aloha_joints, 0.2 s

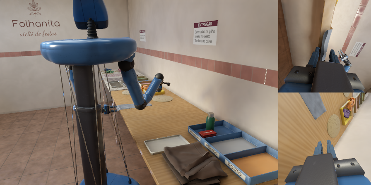R joints 20 16 111 24 -89 -117, 619 -317 208, 68 18 -71, 68 18 71, 18. L joints 16 10 52 96 -72 -28, 558 131 -3, 56 -83 -6, 3 -5 100, 36. Torso joints 675. Base. Camera -1184 -750 720, 91 32 -28, 32 -95 -4
[0.274, 0.182, 0.911, 1.672, -1.259, -0.487, 0.39, 0.351, 0.287, 1.942, 0.416, -1.545, -2.038, 0.19, 0.675, 0.000, 0.000, 0.000]

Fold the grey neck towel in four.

[0.255, 0.194, 0.889, 1.684, -1.243, -0.499, 0.39, 0.352, 0.287, 1.943, 0.416, -1.545, -2.038, 0.19, 0.675, 0.000, 0.000, 0.000]
